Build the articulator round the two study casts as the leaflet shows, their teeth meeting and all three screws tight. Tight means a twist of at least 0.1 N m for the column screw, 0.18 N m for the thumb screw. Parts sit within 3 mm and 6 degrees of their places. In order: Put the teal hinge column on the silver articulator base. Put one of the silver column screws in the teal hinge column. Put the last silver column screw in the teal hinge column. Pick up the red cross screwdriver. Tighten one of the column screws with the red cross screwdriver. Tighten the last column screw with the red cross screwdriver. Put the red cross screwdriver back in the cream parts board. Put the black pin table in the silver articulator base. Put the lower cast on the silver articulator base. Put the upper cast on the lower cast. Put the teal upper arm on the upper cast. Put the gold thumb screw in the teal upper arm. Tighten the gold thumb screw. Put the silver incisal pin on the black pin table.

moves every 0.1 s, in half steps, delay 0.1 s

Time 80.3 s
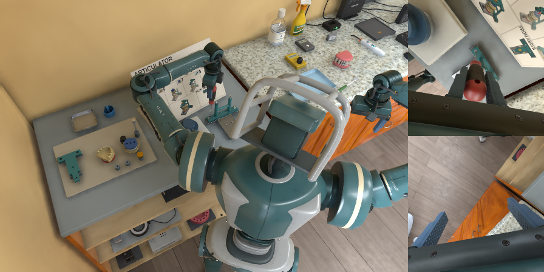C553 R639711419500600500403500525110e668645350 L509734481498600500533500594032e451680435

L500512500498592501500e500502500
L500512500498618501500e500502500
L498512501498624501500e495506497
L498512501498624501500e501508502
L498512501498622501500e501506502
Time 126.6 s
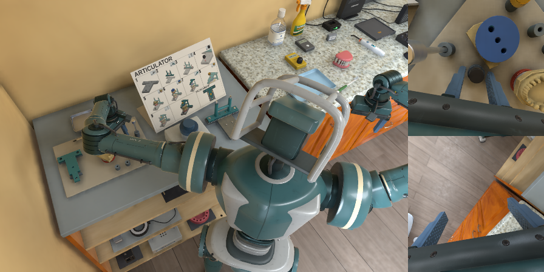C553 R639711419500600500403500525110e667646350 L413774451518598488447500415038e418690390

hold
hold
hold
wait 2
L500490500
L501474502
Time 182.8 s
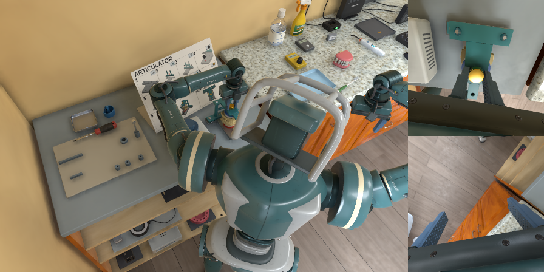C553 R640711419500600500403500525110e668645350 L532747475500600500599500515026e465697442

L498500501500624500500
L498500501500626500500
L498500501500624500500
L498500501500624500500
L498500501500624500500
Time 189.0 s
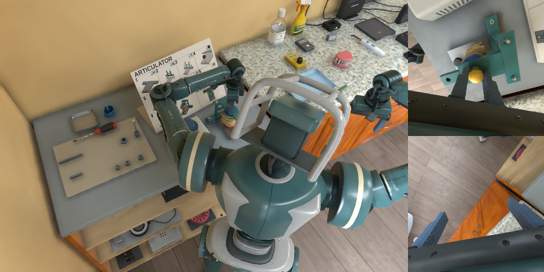C553 R639711419500600500403500525110e668645350 L532747475500600500513500599026e465699442

L501500502500620500500
L501500502502624499500e501488502
L501500502502624499500
L501500502500624500500
L501500502500624500500
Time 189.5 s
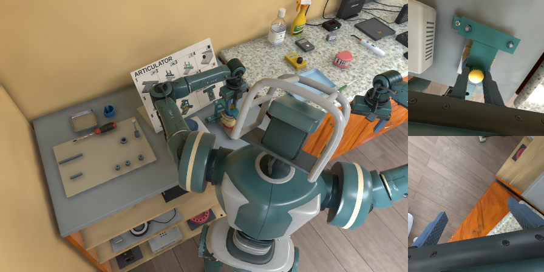C553 R640711419500600500403500525110e668646350 L532747476500600500593500537026e465697442

L501502502502624499500
L501502502499624498500
L502502501499624498500
L502502501500624500500
L502502501500624500500
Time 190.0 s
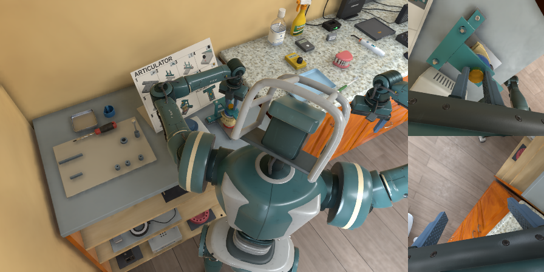C553 R639711419500600500403500525110e668645350 L533747476500600500581500441026e465696442

L502502501499624498500
L500502500499624498500
L500502500500624500500
L500502500500624500500e502490501
L500502500500624500500
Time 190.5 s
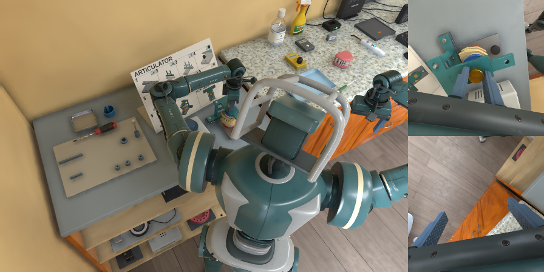C553 R639711419500600500403500525110e668645350 L533747475501600500472500404026e465695442

L500502500500626500500
L500502500500624500500
L500502500500624500500
L500502500500624500500
L500502500500624500500
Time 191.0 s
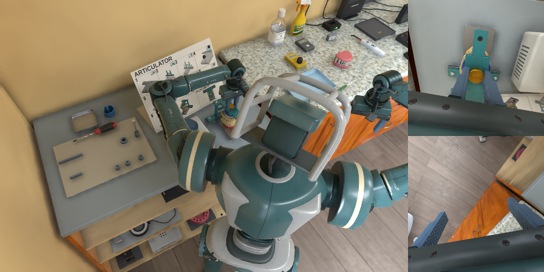C553 R639711419500600500403500525110e668645350 L533747475500600500401500483026e465695442

L500502500500626500500
L500500500500616500500
L500500500500574500500
L500500500500530500500
hold
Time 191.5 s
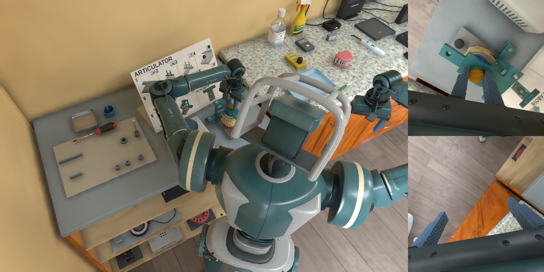C553 R639711419500600500403500525110e668645350 L533747475500600499425500566026e465694442

hold
L500500500500500500514
L500500500500500500509
hold
hold
hold
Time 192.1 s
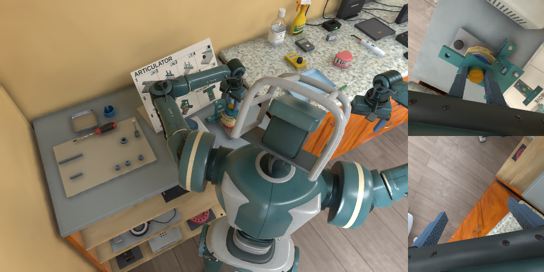C553 R639711419500600500403500525110e668645350 L533747475500600499426500567035e465694442

hold
L500500500500492500500
L500500500500450500500
L500500500500404500500
L500502500500380500500
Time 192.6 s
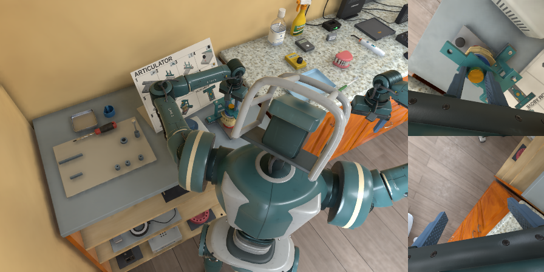C553 R639711419500600500403500525110e668645350 L533747475500600499407500538035e465695442

L500500500500376500500e502500501
L502500499500376500500
L502498499500376500500
L500500500500376500500
L501500502500376500500
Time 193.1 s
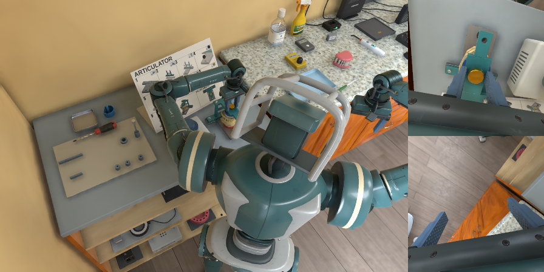C553 R640711419500600500403500525110e668645350 L533747475500600500425500433035e465695442

L501500502500376500500e502500501
L500500500500376500500
L500500500500376500500
L501500502500376500500
L499500502500376500500
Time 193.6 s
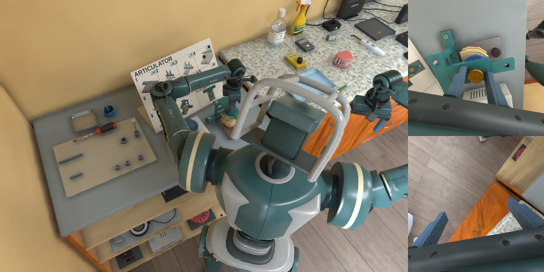C553 R639711419500600500403500525110e668646350 L533747476501600500527500404035e466696443

L498500501500376500500e500500500
L500500500500376500500
L500500500500376500500
L500500500500376500500
L499500498500376500500
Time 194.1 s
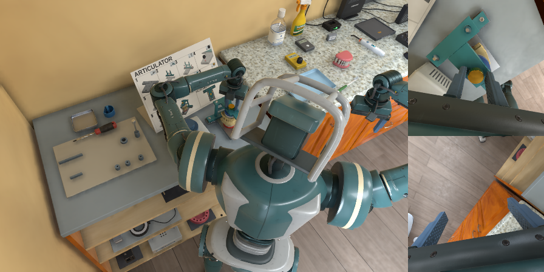C553 R640711419500600500403500525110e668645350 L533747476500600501598500482035e465697442

L499500498500376500500
L500500500500376500500e502498501
L501500502500376500500
L500500500500376500500
L500500500500376500500
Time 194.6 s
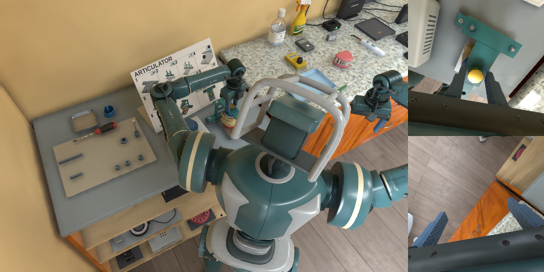C553 R640711419500600500403500525110e668645350 L532747475500600500559500581035e465698442

L498500501500384500500
L500500500500424500500
hold
hold
hold
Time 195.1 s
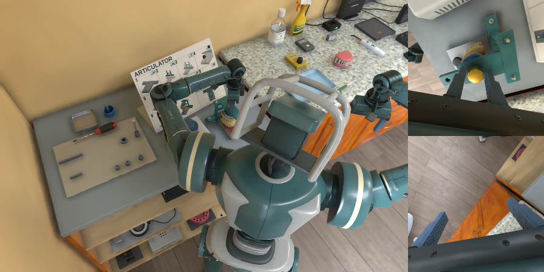C553 R640711419500600500403500525110e668645350 L532747475499600500507500600035e465699442

L500500500498500501465
hold
L500500500500500500500
hold
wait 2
L498500501500526500500
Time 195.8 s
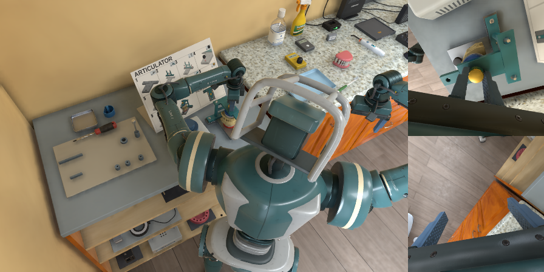C553 R640711419500600500403500525110e668645350 L532747475499600500507500600026e466699442

L498500501500574500500
L500500500502610499500
L500500500502624499500
L500500500500624500500
L500500500500624500500
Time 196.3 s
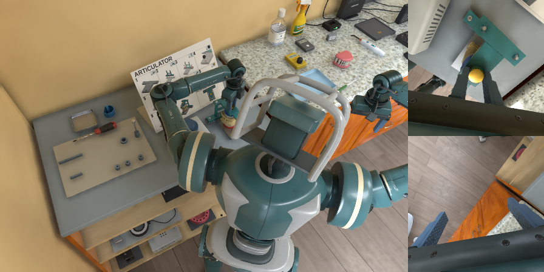C553 R639711419500600500403500525110e668645350 L532747475499600501576500565026e465698442

L500500500500624500500e496490499
L500500500500626500500
L500500500500624500500
L500500500500624500500
L500500500500624500500
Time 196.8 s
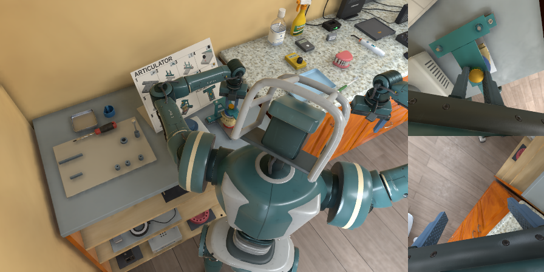C553 R639711419500600500403500525110e668645350 L532747476500600501592500461026e465696442

L500500500500626500500
L500500500500626500500
L500500500500624500500
L500500500500624500500
L500502500500624500500
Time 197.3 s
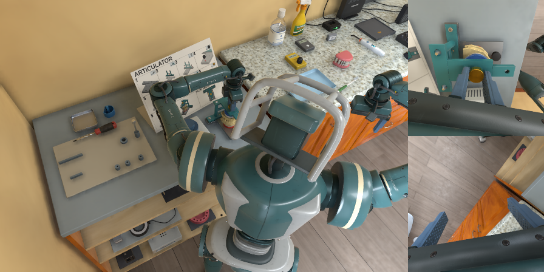C553 R639711419500600500403500525110e668645350 L533747476501600500505500400026e465696442

L500502500500624500500
L500502500500624500500e502490501
L500502500500624500500
L500502500500624500500
L500502500500626500500
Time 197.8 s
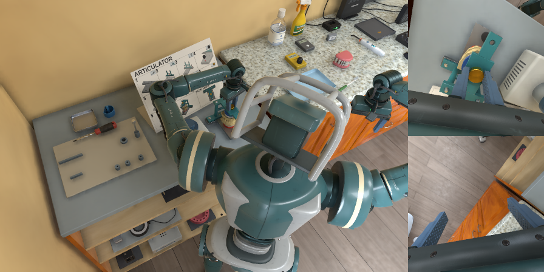C553 R639711419500600500403500525110e668645350 L533747475501600499412500452026e465694442

L498500501500626500500
L498500501500624500500
L500500500500624500500
L500500500500598500500
L501500502500550500500
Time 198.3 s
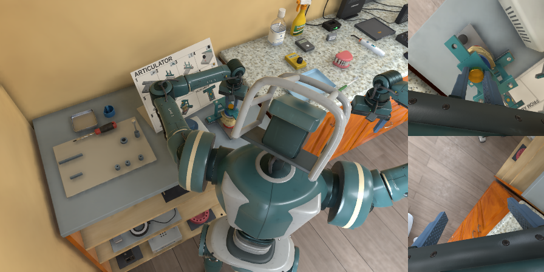C553 R640711419500600500403500525110e668645350 L532748475500600499418500557026e465694442

L500500500500514500500
hold
hold
L500500500500500500515
L500500500500500500509
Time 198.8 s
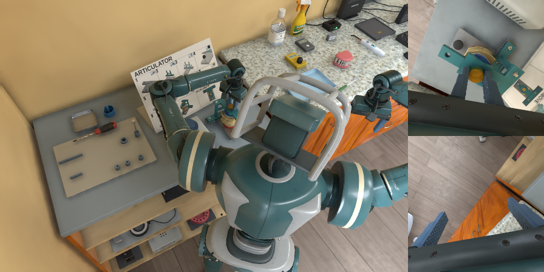C553 R640711419500600500403500525110e668645350 L532748475500600499426500567027e465694442

hold
hold
L500500500500472500500
L500500500500426500500
L501500502500390500500
